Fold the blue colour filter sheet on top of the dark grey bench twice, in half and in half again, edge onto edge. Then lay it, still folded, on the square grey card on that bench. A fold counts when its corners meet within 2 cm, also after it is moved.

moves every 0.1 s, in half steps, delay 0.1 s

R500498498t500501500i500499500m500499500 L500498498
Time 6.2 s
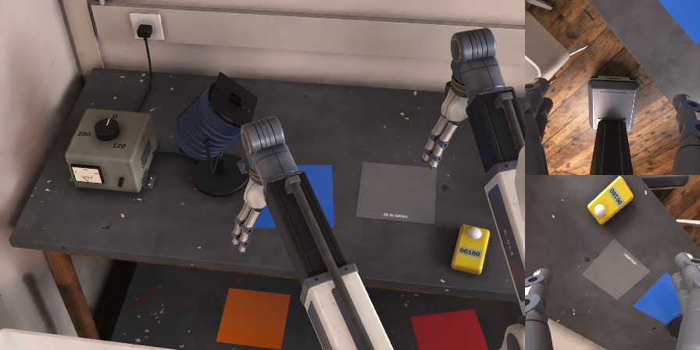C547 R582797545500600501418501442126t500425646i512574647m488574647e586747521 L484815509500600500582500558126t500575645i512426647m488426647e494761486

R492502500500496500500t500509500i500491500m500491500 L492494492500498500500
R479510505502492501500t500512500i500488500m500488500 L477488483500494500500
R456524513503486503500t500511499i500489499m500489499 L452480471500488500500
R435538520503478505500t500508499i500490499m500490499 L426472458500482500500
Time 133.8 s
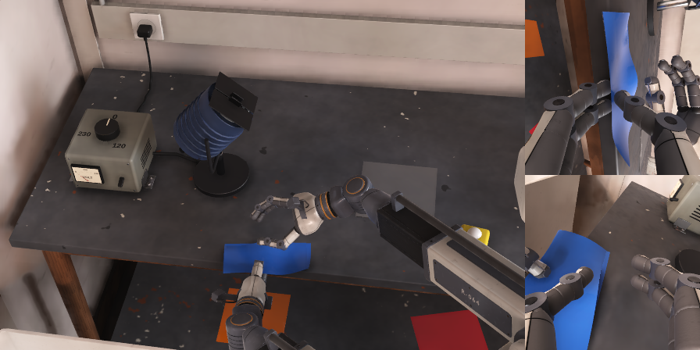C547 R478855540410543502486465593040t500471645i512528646m488528646e546823518 L475865516508542590517410540000t500510647i512492649m488494648e485829443

R504522501
R513516503
R521510501
R527504500
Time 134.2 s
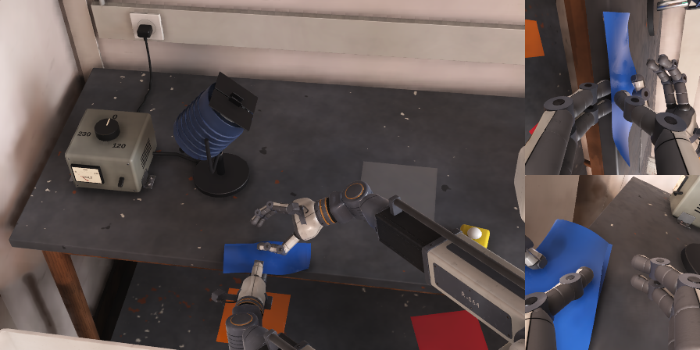C547 R479859541410543502485465593040t500471645i512528646m488528646e548826518 L475865516508542590517410540000t500510647i512492649m488494648e485829443

R527500500
R527498500
R525500500
R521502501
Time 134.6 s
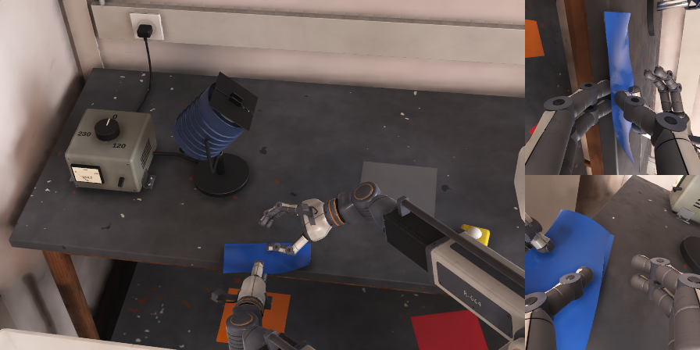C547 R485860541410543502486465593040t500471645i512528646m488528646e552827518 L475865516508542590517410540000t500510647i512492649m488494648e485829443

R515506501
R508506498
hold
R502502500
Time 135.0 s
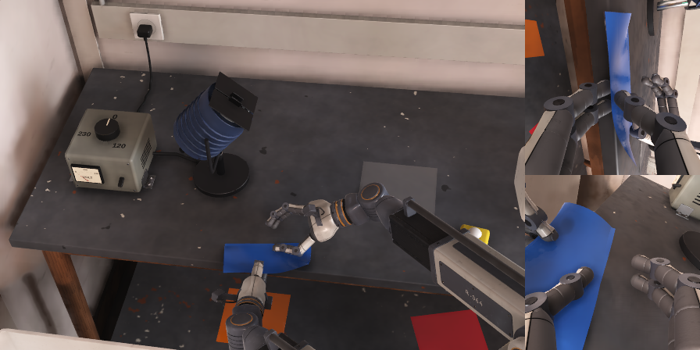C547 R487861541410543502486465593039t500471645i512528646m488528646e554828518 L476865516508542590517410540000t500510647i512492649m488494648e485829443

Rt500499501
hold
hold
L500498500499502506500
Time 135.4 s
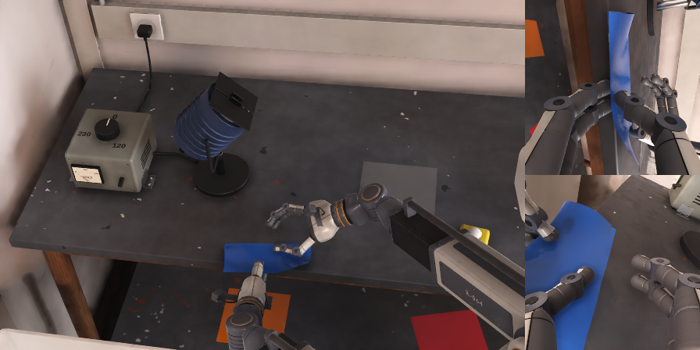C547 R487861541410543502486465593039t500472645i512528646m488528646e554828518 L476865516508542590517410540000t500510647i512492649m488494648e485829443

R500502500 L500496500501506514500
L502494500502512526500
Rt500498500 L502492500502516534500
L502492500504520542500
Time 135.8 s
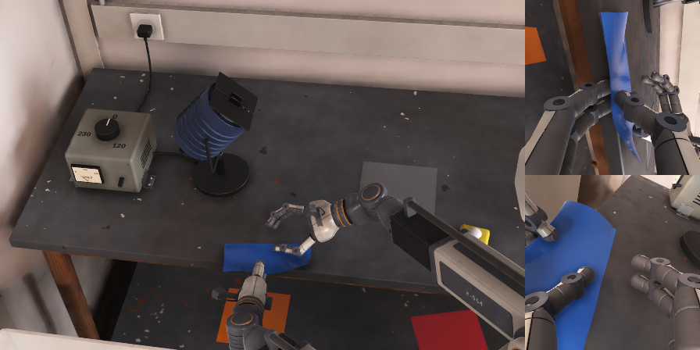C547 R487861541410543502486466593039t500472645i512528646m488528646e554828518 L476865516508542590531413538000t500511647i512492649m488494648e486829443

L502490500505522544500
Rt500497501 L504492499505522544500
L504492499505522544500
L504492499505522544500
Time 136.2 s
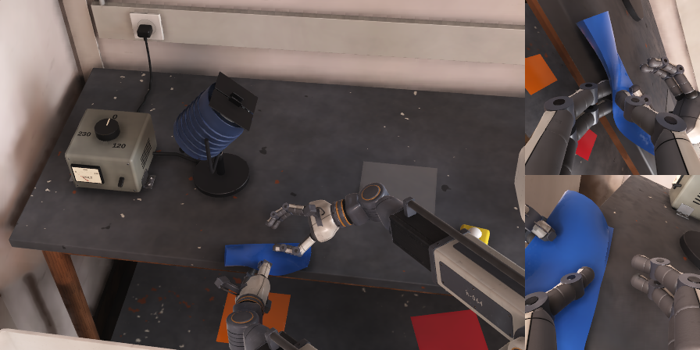C547 R487861541410543502486466593039t500472645i512528646m488528646e554828518 L476863517508542590562427529000t500511647i512493649m488494648e486828443

L504492499505522544500
L506492499505520544500
L506492499505520544500
L506492499505522544500
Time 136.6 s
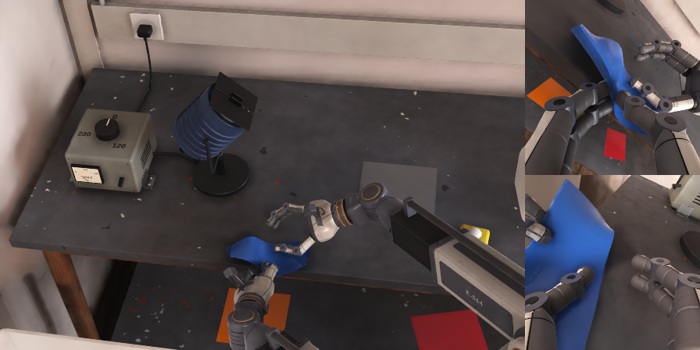C547 R487861541410543502486466593039t500472645i512528646m488528646e554828518 L477862517509542590585449515000t500511647i512493649m488494648e487827443

L506494499503522545500
L506494499505520544500
Rt500496500 L506494499504520540500
L505496497503516530500
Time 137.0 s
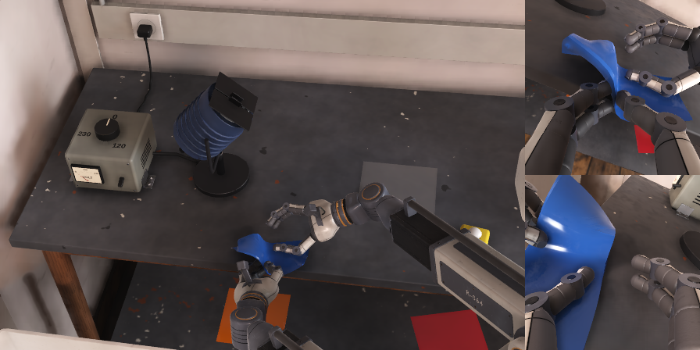C547 R487861541410543502485466593039t500471645i512528646m488528646e554828518 L478861517509542590598478501000t500511647i512493649m488494648e487826443

Rt500496501 L503496497503510520500
L501498498502504510500
L502498500
hold
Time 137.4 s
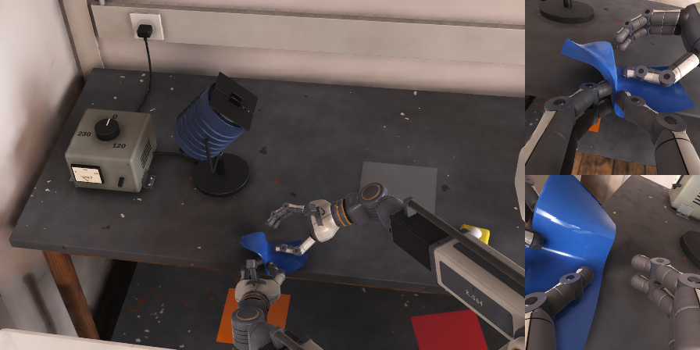C547 R487861541410543502486466593040t500471645i512528646m488528646e554828518 L479861517509542590599491494000t500511647i512493649m488494648e488826443

hold
hold
hold
hold
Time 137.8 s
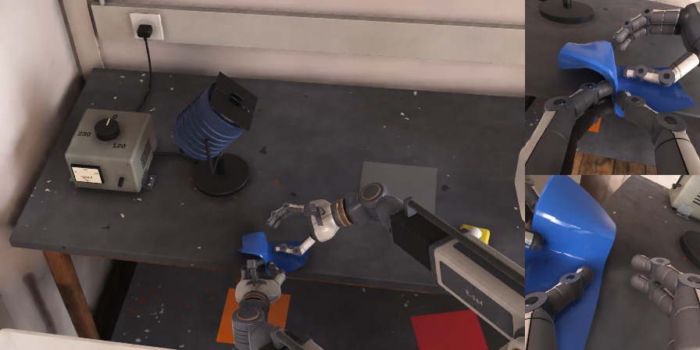C547 R487861541410543502486466593040t500471646i512528646m488528646e554828518 L479861517509542590599491494000t500511647i512493649m488494648e488826443

Rt500497501
hold
hold
hold
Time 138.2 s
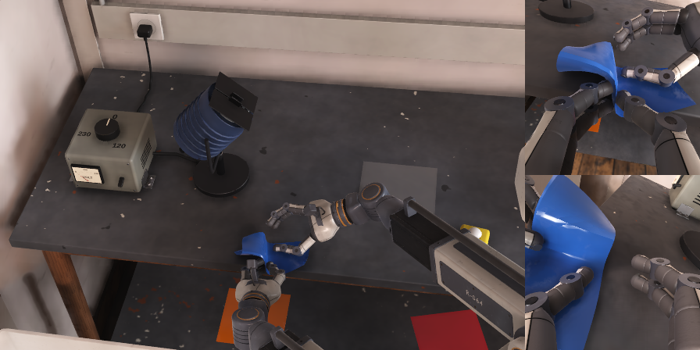C547 R487861541410543502486466593040t500471646i512528646m488528646e554828518 L479861517509542590599491494000t500511647i512493649m488494648e488826443

hold
hold
hold
hold
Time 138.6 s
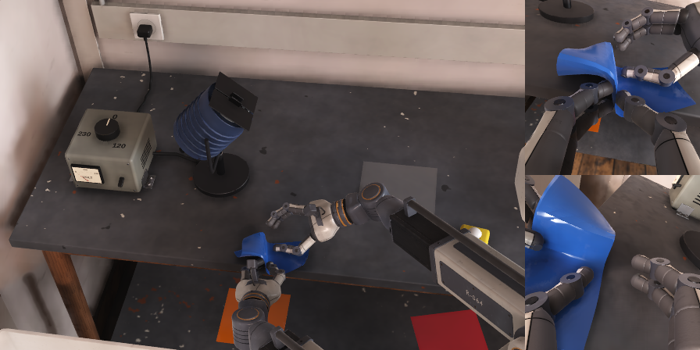C547 R487861541410543502486466593040t500471646i512528646m488528646e554828518 L479861517509542590599491494000t500511647i512493649m488494648e488826443

Rt500497500
hold
hold
hold
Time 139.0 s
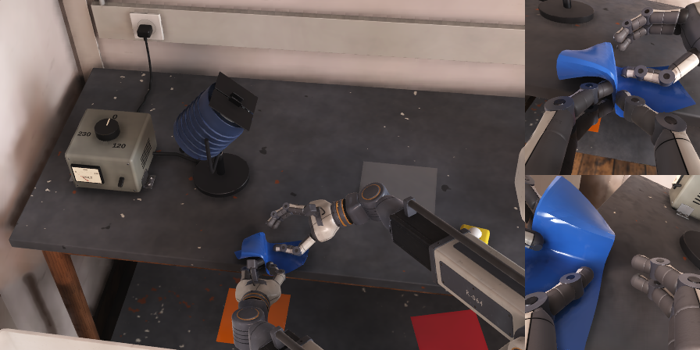C547 R487861541410543502486466593040t500471645i512528646m488528646e554828518 L479861517509542590599491494000t500511647i512493649m488494648e488826443

hold
hold
hold
hold
L500498498499498494500
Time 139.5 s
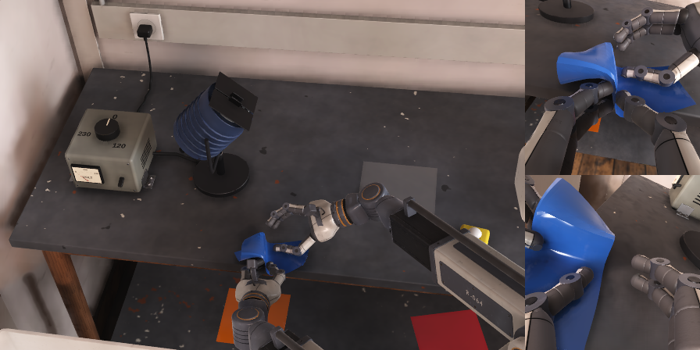C547 R487861541410543502486466593040t500471645i512528646m488528646e554828518 L479861517509542590599491494000t500511647i512493649m488494648e488826443

Rt500498501 L498498499499494486500
L496498499498488474500
L493500498496482466500
L493502498496480460500
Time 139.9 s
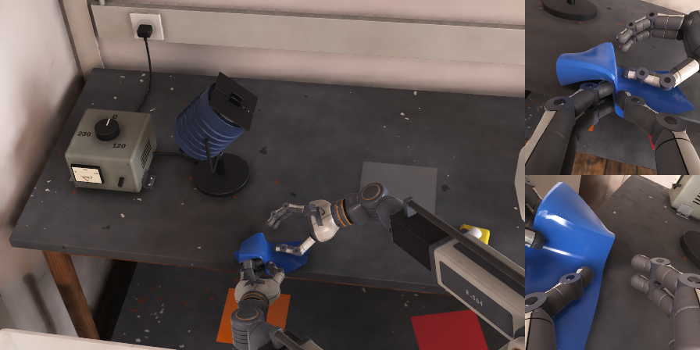C547 R487861541410543502486466593040t500471645i512528646m488528646e554828518 L478861517509542590597478500000t500511647i512493649m488494648e487826443

L493502498495480456500
L494502499495478456500
Rt500497501 L494502499495478456500
L496504499495478456500
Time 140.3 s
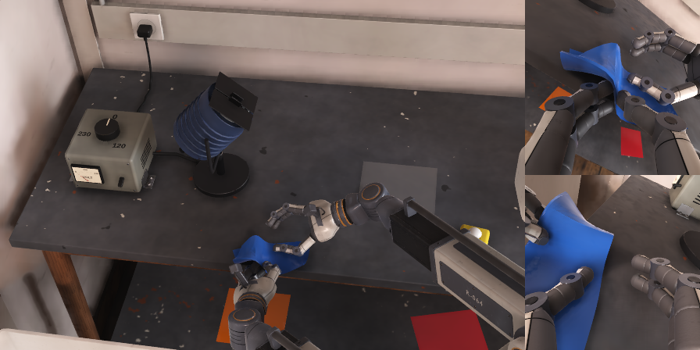C547 R487861541410543502486466593040t500471645i512528646m488528646e554828518 L477862517509542590585450516000t500511647i512493649m488494648e486827443

L496504499495478456500
L496504499495478456500
L498504499495478456500
L498504499497478455500
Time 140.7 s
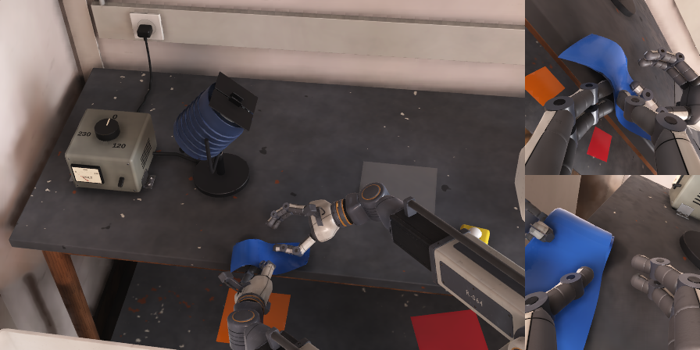C547 R487861541410543502486466593040t500471646i512528646m488528646e554828518 L476863517508542590561427529000t500511647i512493649m488494648e486828443

L498504499497478455500
L498506499496480458500
L498504499496482460500i500507497
L498502499497486470500t500496497i500502497m500501498
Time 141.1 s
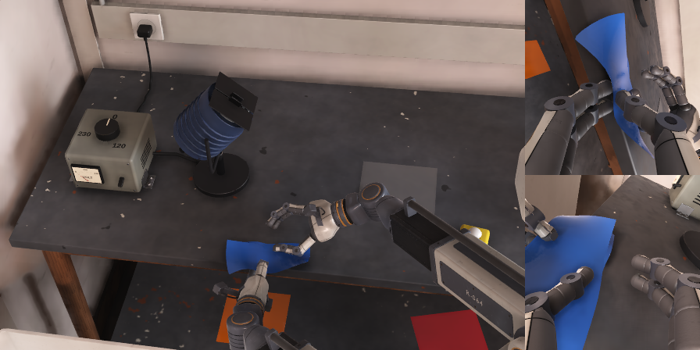C547 R487861541410543502486466593040t500471646i512528646m488528646e554828518 L476865516508542590531413538000t500511647i512493649m488494648e485829443

L500502500497490480500t500504498i500493498m500493499
Lt500510498i500487498m500487499
Lm500487500
L500498498500500500500m500491500
